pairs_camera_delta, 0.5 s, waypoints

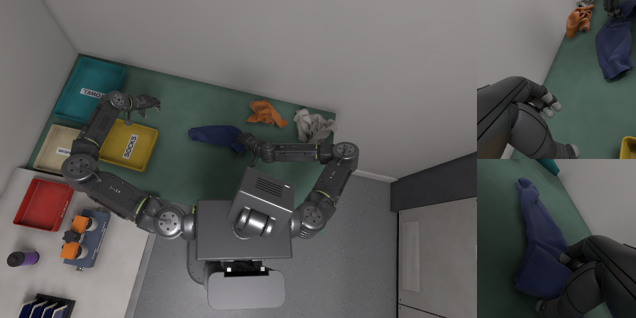R 16 -64 1284, -22 17 96, -63 -77 -1, 37, tips 13 14 105, 18 64 106, 3 64 106, -10 64 102, -23 65 92. L -372 -201 1161, -4 26 97, -83 53 -17, 45, tips 13 -10 104, 18 -68 105, 3 -68 105, -10 -68 102, -23 -70 92. Base. Camera 1213, 11 -30 -95

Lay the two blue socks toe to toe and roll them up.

R: position x=+4 y=+5 z=+0 rotation rx=+2.2 ry=-1.8 rz=+0.8 grip=-20 thumb thumb_x=+0 thumb_y=+11 thumb_z=+0 index index_x=+0 index_y=-12 index_z=+0 middle middle_x=+0 middle_y=-10 middle_z=+0 ring ring_x=+0 ring_y=-14 ring_z=+0 little little_x=+0 little_y=-13 little_z=+0 | L: position x=+0 y=+0 z=+0 grip=-1 thumb thumb_x=+0 thumb_y=+0 thumb_z=+0 index index_x=+0 index_y=-1 index_z=+0 middle middle_x=+0 middle_y=+0 middle_z=+0 ring ring_x=+0 ring_y=+0 ring_z=+0 little little_x=+0 little_y=+0 little_z=+0 | base forward=+0 left=+0 turn_left=+0.0
